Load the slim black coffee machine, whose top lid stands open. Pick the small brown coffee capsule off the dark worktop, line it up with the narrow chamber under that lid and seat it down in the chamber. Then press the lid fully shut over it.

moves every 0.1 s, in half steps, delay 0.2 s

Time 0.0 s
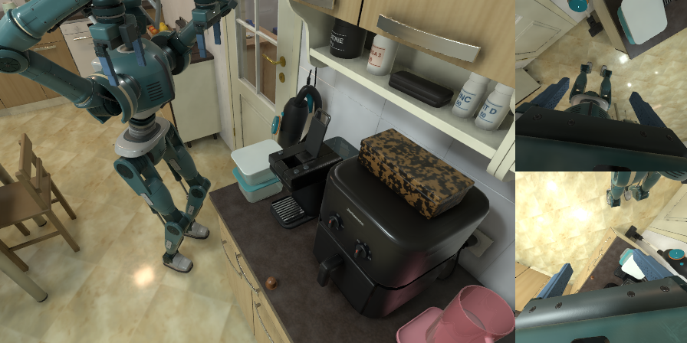C542 R417582437500600500529500596110e352563430 L463594505500600501469501405110e466573572

hold
R499514493497508497500
R496534479496518493494
R493560465494534486500
R490584451491548480495
R492598442490556476500e437566469
R498606439493562473495e442570474
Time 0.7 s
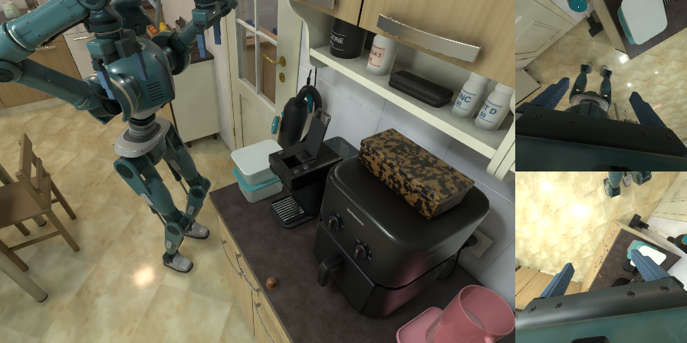C542 R416592431507600495547501588100e347568427 L463594505500600501469501405110e466573572

R504610439497564472500e446576475
R507610439500566469494e449572483
R511610438503568466500e452556500
R514608438505570466495e456534513
R519604438510570465500
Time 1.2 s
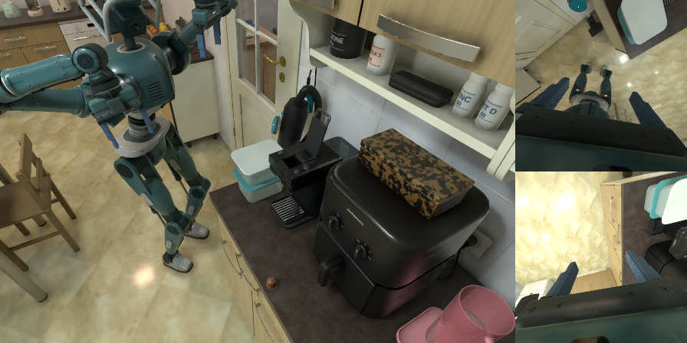C542 R417623414526595481588485546088e331587420 L463593505500600501469501405110e466573572

R529604436512570462494
R538602433517572460500
R545598435522574460493
R553594434526572459500
R559592434528570457494
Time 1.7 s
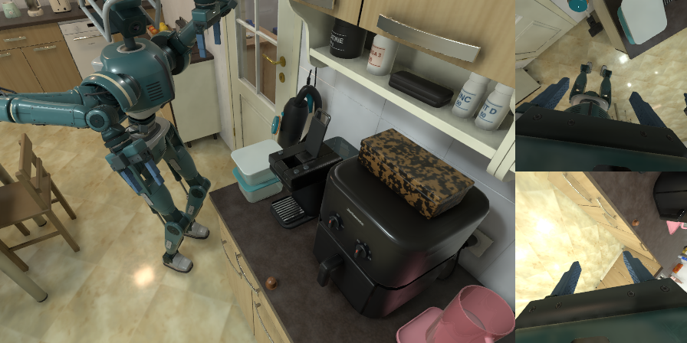C542 R425652397542586470585451480073e327593420 L463593505500600501469501405110e466573572

R566588436532570459500
R573580437535570459494
R581572440536570460500
R590568443539570463494
R597562447541566464500
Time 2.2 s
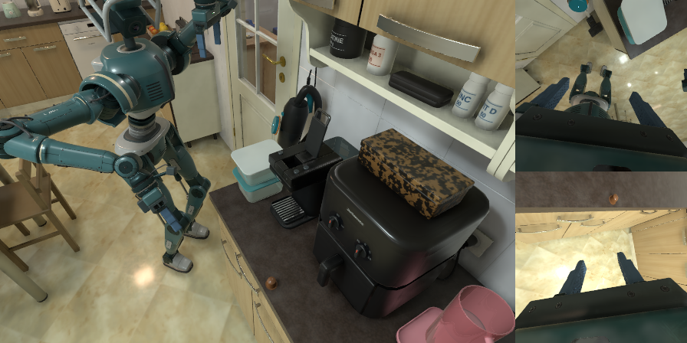C542 R444675381552577464530444423058e341609405 L463593505500600501469501405110e466573572

R600556452541564464500
R606550455539562469500
R613546459538558473500
R614540464530546479500e616572516
R616536465520530486503
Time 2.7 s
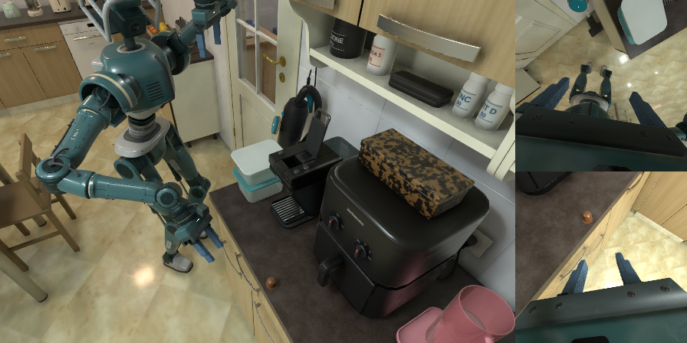C542 R473690369554575462465479409052e366634398 L463593505500600501469501405110e466573572

R607526468511520491500
R593520474508516494496
R571512480506512494500
R547508484504508496500
R521506487
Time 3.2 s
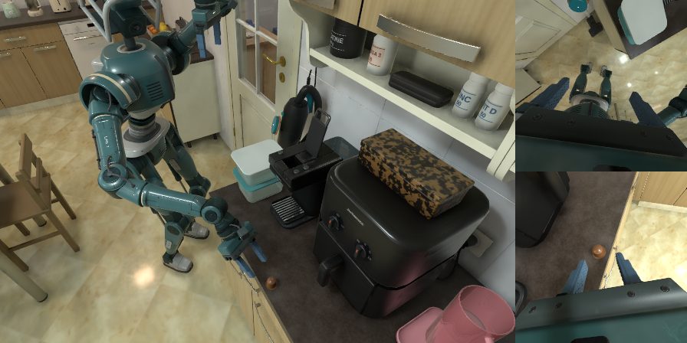C542 R502697362554574461444498417051e398649406 L463594505500600501469501405110e466573572

hold
R499504496
hold
hold
hold
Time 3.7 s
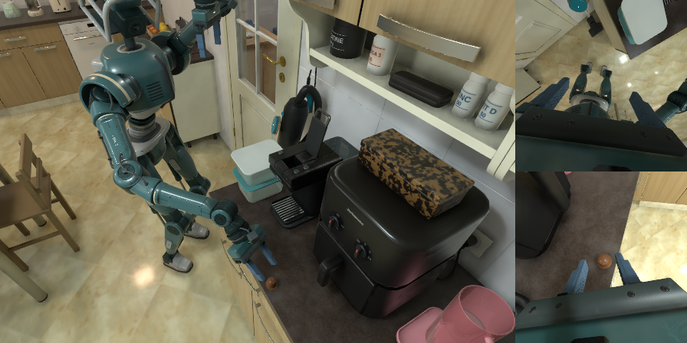C542 R507698360554574460442500419051e408649410 L463593505500600501469501405110e466573572

hold
hold
R497500497
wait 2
R503502500500500500497
R506512497
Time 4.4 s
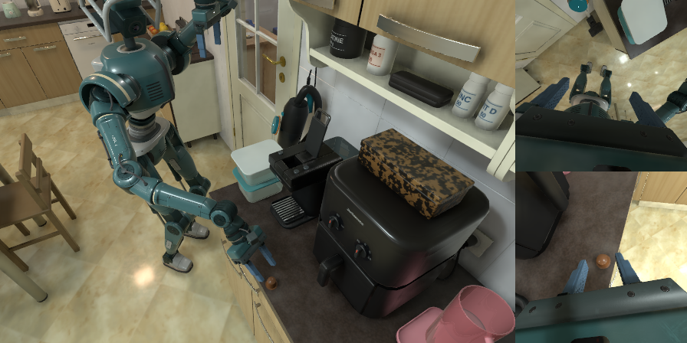C542 R507698360554574460441500419051e407649410 L463594505500600501469501405110e466573572

R510524493500500500494
R510532490
R508532491500500500496
R506526494
R504520496
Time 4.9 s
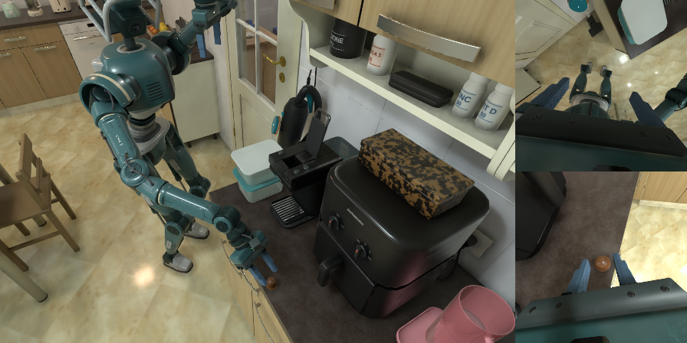C542 R508704358554574460441500419039e412650413 L463594505500600501469501405110e466573572

R503512497
hold
hold
R499500499500500500462
R499500499
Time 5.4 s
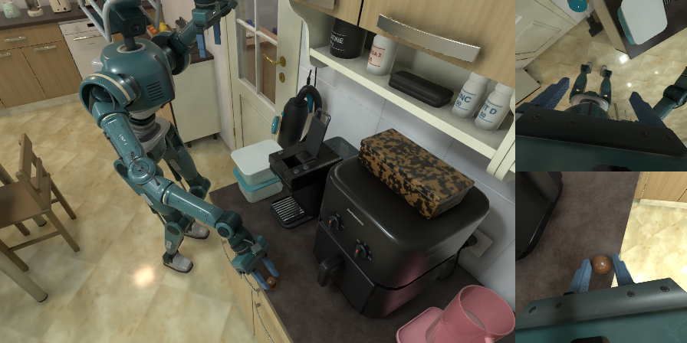C542 R509708357554574461441500419038e416651416 L463594505500600501469501405110e466573572

hold
hold
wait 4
R501500501
hold
R503500500
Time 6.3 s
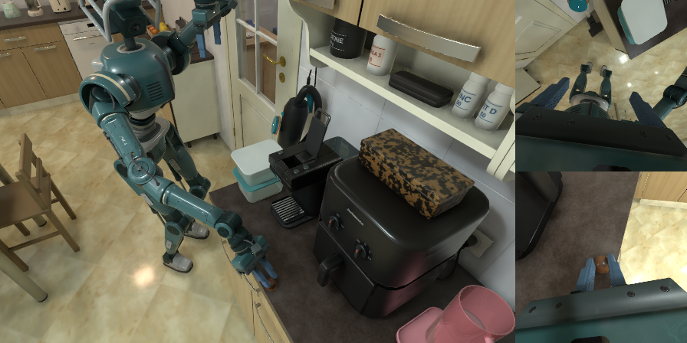C542 R509708357554574460441500419024e415651416 L463594505500600501469501405110e466573572

hold
hold
R496476504
R492450511
R486426520500494500500
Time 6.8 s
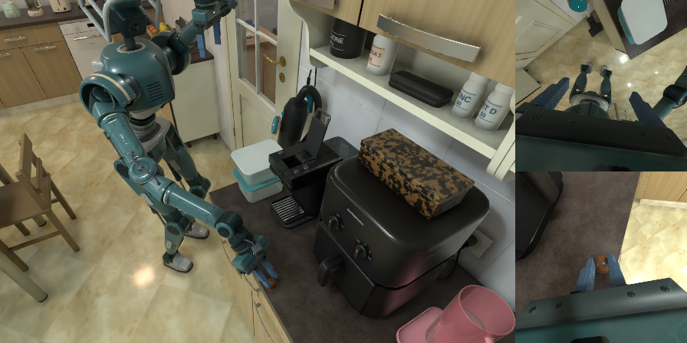C542 R510707357554574461441500419024e416651416 L463594505500600501469501405110e466573572

R489410531500484500500
R493404547500474500500
R501406562503468500500
R503408568503464500500
R502408566500462500500
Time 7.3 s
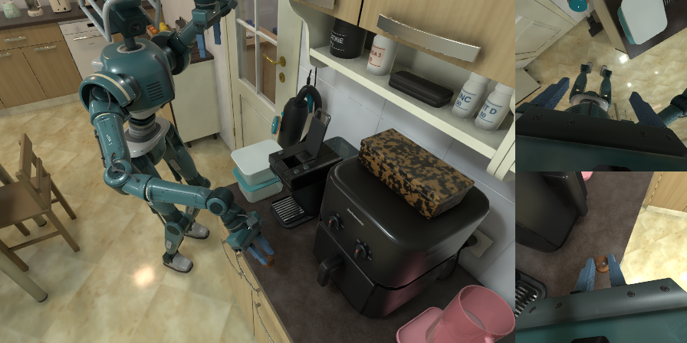C542 R507685366559574468453499412024e403646407 L463594505500600501469501405110e466573572

R501408568500462500500
R501406568500462500500
R499408566501462501500
R499410566501462501500
R503416568501462499500
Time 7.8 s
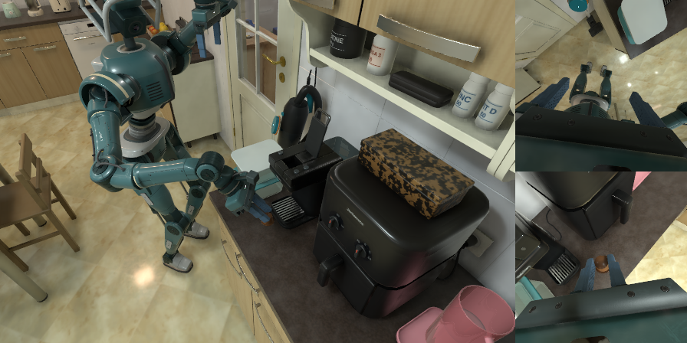C542 R507660385566574490486499401024e398638403 L463594505500600501469501405110e466573572

R511424572501462499500
R523436579500462500500
R539452583500462500500
R555470587500464500500
R564484586500466500500
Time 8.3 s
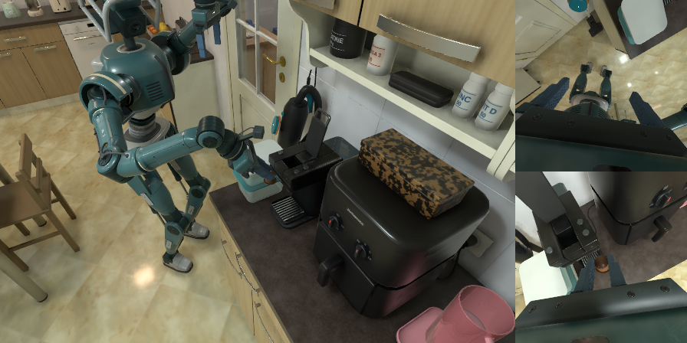C542 R511639405566574514521499402024e405631404 L463593505500600501469501405110e466573572

R561496574500474500500
R554506559500480500500
R539514535500488500500
R527518518
R513512507
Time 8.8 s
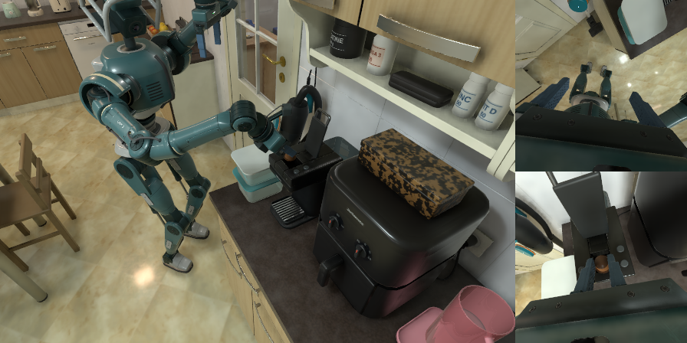C542 R526637425559574531546500411024e424627416 L463594506500600501469501405110e466573572

hold
hold
hold
hold
R497510500
R494520500500498500500
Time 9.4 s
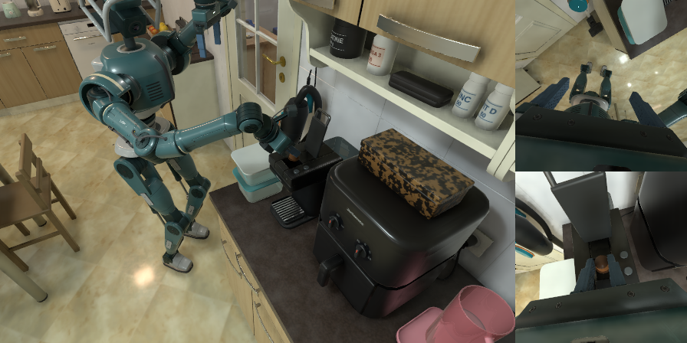C542 R529639426559574531547500412024e427627418 L463594505500600501469501405110e466573572

R496524501
R499524501
R499520501
R499516501
hold
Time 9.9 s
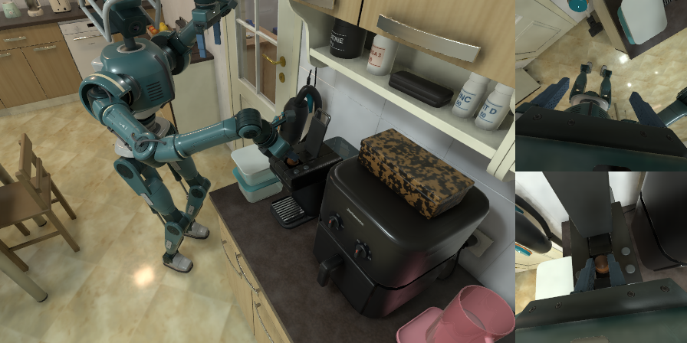C542 R528644426559574532548500412024e425630417 L463594505500600501469501405110e466573572

R500502500
hold
hold
R500500500
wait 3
R500502500499502499500
R501506499
R501510499
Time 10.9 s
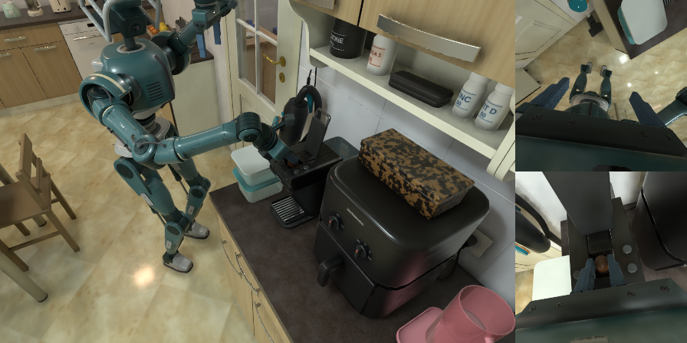C542 R528646427559574532547500412024e425631417 L463594505500600501469501405110e466573572

R501512501
R500512503
R500512500
R500510497
R500510500
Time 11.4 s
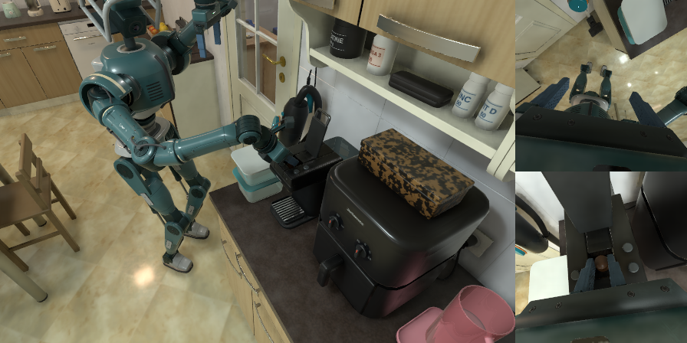C542 R528649427560574531547499412024e424633417 L463594505500600501469501405110e466573572

R500510500
R500512500
R500512500
R499508501
hold
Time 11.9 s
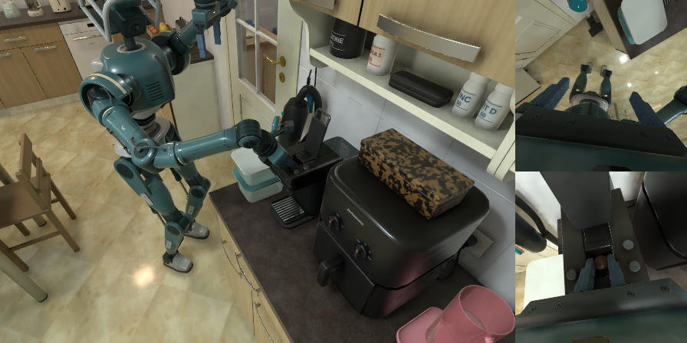C542 R528652426560574531547499412024e424634416 L463594505500600501469501405110e466573572

R500500500500500500500
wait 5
R500500500501500501515
R500500500501500501503
hold
R499484501
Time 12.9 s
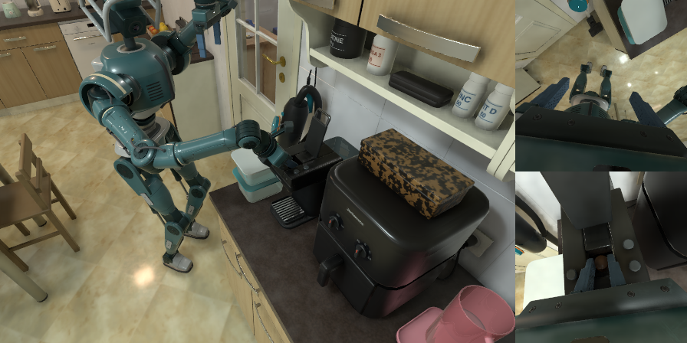C542 R528652426560574531547500411024e423634416 L463593505500600501469501405110e466573572

R499466501
R503446503499502499500
R506434503497504497495
R516426504491510492500
R527422510486518486494
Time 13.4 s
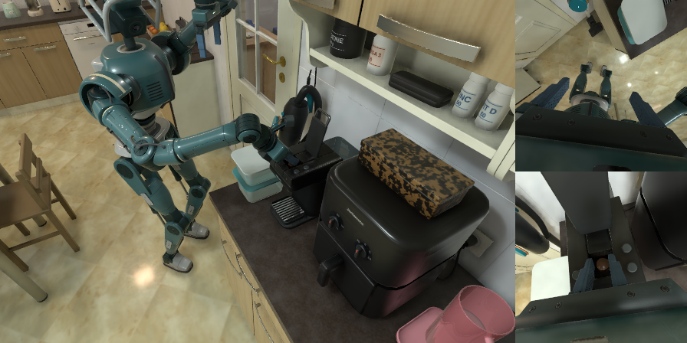C542 R528645427560574531546499411027e424631417 L463594505500600501469501405110e466573572

R533420512483524483500
R535418515483526483495
R535418515483524483500
R535416512481524482500
R537424514484524482500
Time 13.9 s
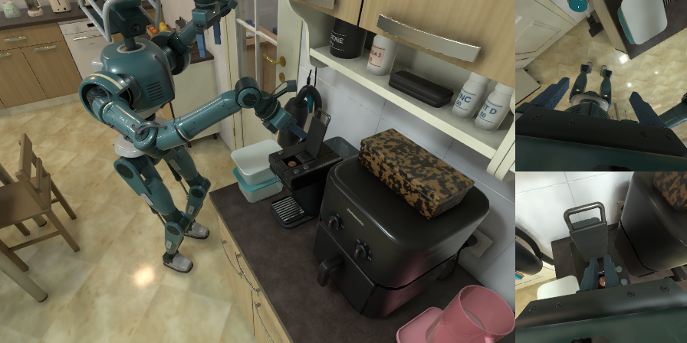C542 R535624429572568510529483406011e428621420 L463594505500600501469501405110e466573572

R541436518486522483497
R550458521487518487500
R557476525489514489500
R551500522491510492500
R543518517496506496500
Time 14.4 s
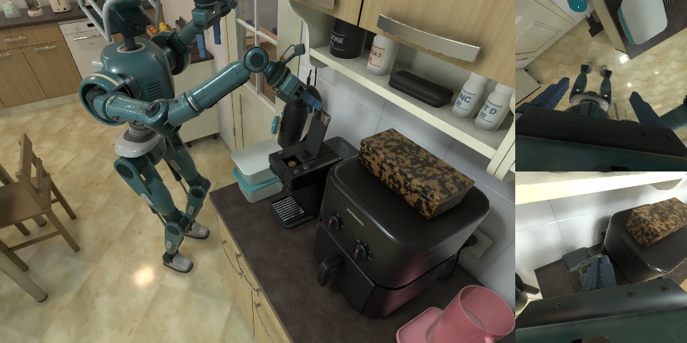C542 R546605434581556485506467406005e436610431 L463593505500600501469501405110e466573572

R534534514
R528540514499502499500
R523538511
R518530507
R510518501
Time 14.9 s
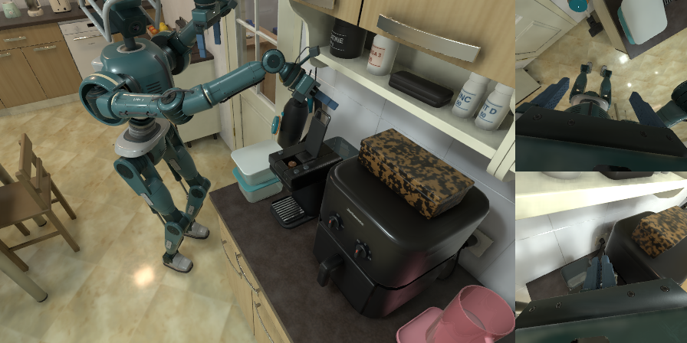C542 R558611438582553478499463407005e443610443 L463594505500600501469501405110e466573572

hold
hold
hold
R487498493
R476494487501498501500
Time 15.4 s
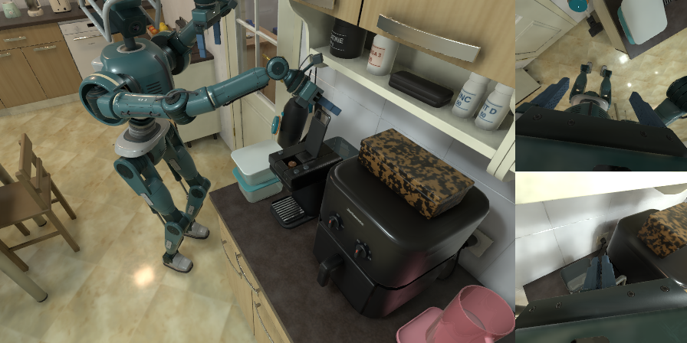C542 R560615439582552478499462407005e444611445 L463594505500600501469501405110e466573572

R469492480
R463492481503498500500
R453494479506492503500
R443500475510484507500
R439510471514480508500
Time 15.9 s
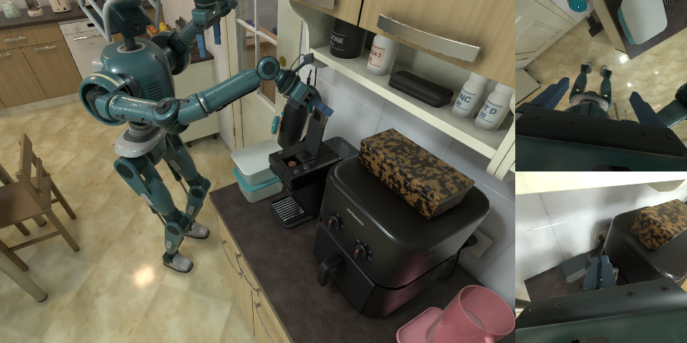C542 R552613436583553480501464407005e439613435 L463594506500600501469501405110e466573572

R442520471517478511500
R446532472516478515500
R450540476511478520500
R453550479510480521500
R455554481510482521500
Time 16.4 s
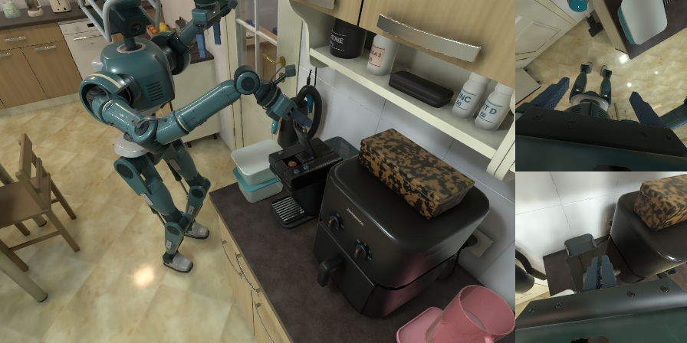C542 R536618428578563503522477405005e428618420 L463594505500600501469501405110e466573572

R457554483510482521500
R463546486510482521500
R470544490510482521500
R477542497509484520500
R483542497504490518500
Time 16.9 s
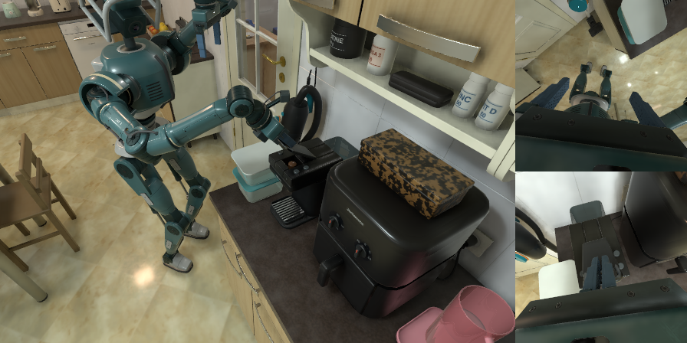C542 R525631424562575522541493409005e423623415 L463593505500600501469501405110e466573572

R486542494500496514500
R490534496499500507500
R494526497
R499520499499500501500
R500516500
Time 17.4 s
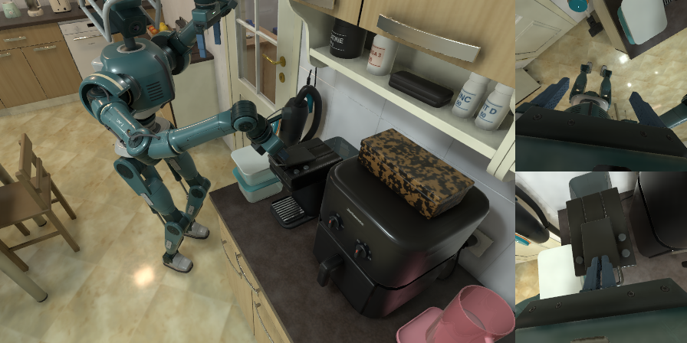C542 R521642423551581528547500412005e423625415 L463594505500600501469501405110e466573572

R500514500
R500512500
R500508500
hold
hold
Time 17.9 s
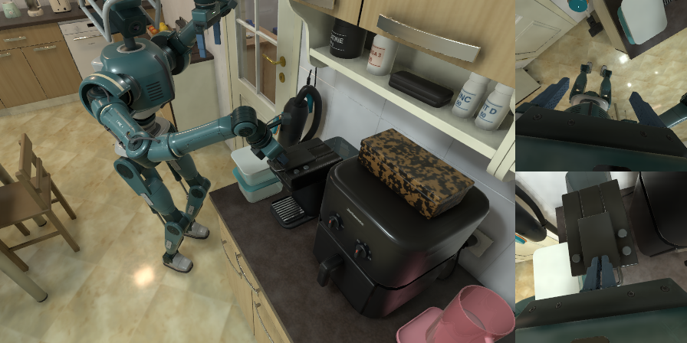C542 R521645423551582527547500412005e422627415 L463593505500600501469501405110e466573572

R494486497500500500526
R487466493500500500540
R469444483500500500540
R450438474500500500540
R443444469500500500540
R445456468501500501540
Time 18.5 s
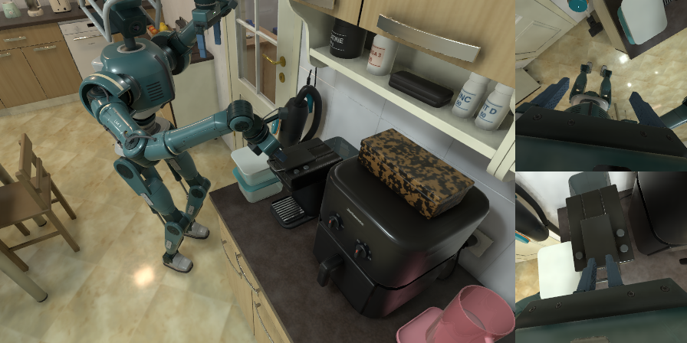C542 R517639421551582527547500412023e420624413 L463594505500600501469501405110e466573572

R459468476501500501540
R474480486500500500540
R487490493500500500540
R496496499500500500540
R500500500500500500533
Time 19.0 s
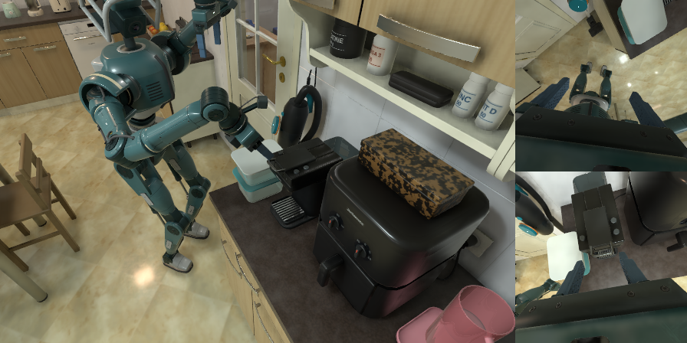C542 R505628414551582527547500412068e412621407 L463593505500600501469501405110e466573572

hold
hold
hold
hold
hold
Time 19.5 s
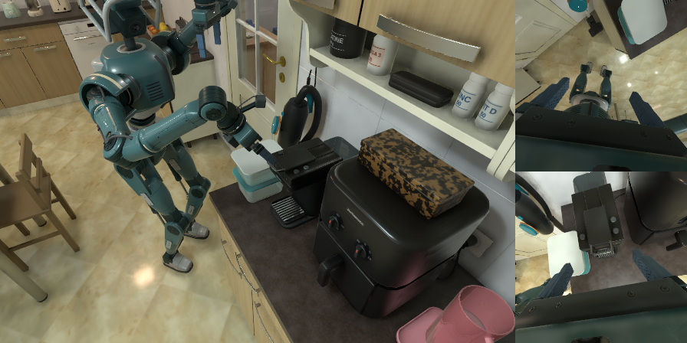C542 R504627414551581527547500412110e412621407 L463594505500600501469501405110e466573572

hold
hold
hold
hold
hold
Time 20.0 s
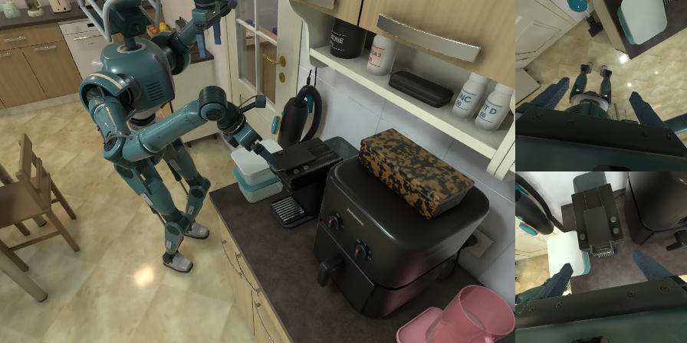C542 R504627414551581527547500412110e412621407 L463594505500600501469501405110e466573572

hold
hold
hold
hold
hold
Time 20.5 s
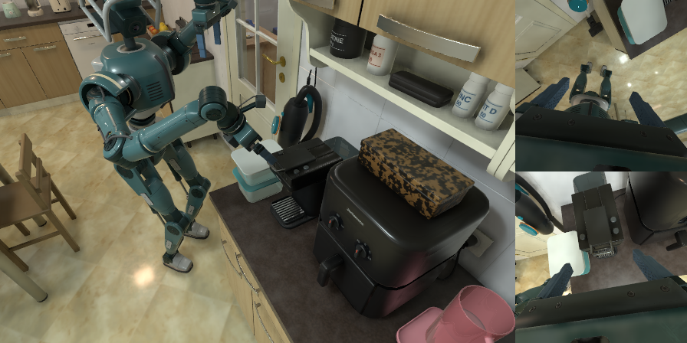C542 R504627414551581527547500412110e412621407 L463594505500600501469501405110e466573572

done
